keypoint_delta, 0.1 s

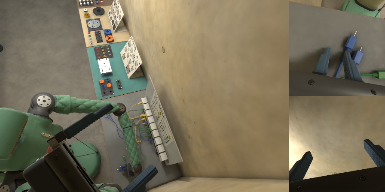R -1 253 47, 76 0 65, 60 36 -71, 110. L -24 1594 32, -49 87 -11, -23 0 97, 28. Base. Camera 2463, 9 89 45, 100 -10 0

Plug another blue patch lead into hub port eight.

R500500500500500500500500500 L496501500499499499499499499 B500500500
